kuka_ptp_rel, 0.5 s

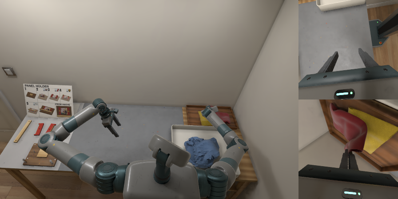R joints 58 38 -63 70 -164 59 28, 879 -456 109, 71 -37 -60, -1 84 -53, 4. L joints 67 64 -59 118 -82 88 -37, 510 290 245, 1 -34 -94, -100 -1 0, 84. Torso joints 761. Base. Camera -293 46 1349, 71 3 -70, 5 -100 2

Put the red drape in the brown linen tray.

R: PTP_REL {A1 5.37, A2 -2.63, A3 -15.38, A4 -1.22, A5 0.14, A6 1.85, A7 11.14}
R: GRIP(0.0)
L: PTP_REL {A1 0.14, A2 0.00, A3 0.06, A4 0.02, A5 0.13, A6 0.13, A7 0.08}
SET_torso({t1 -1.4})
